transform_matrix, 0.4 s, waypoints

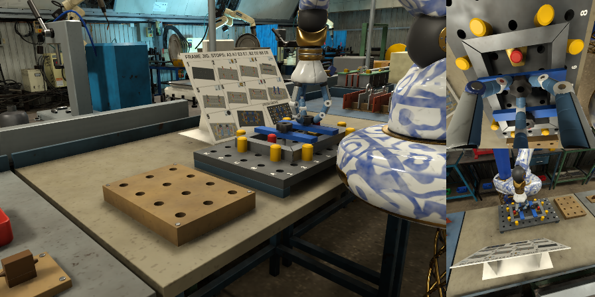R 222 -288 99, 0 0 -100, -12 99 0, 32, tips 0 -24 146, 21 12 146, -20 12 146. Base. Camera 432 638 298, 2 -96 -29, -100 -1 -2
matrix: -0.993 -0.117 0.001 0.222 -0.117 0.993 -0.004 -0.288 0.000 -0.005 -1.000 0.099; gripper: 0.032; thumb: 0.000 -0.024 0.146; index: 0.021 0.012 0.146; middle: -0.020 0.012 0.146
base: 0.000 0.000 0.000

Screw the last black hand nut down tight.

matrix: -0.996 -0.089 0.000 0.223 -0.089 0.996 -0.004 -0.287 0.001 -0.004 -1.000 0.099; gripper: 0.033; thumb: 0.000 -0.026 0.146; index: 0.022 0.013 0.146; middle: -0.021 0.013 0.146
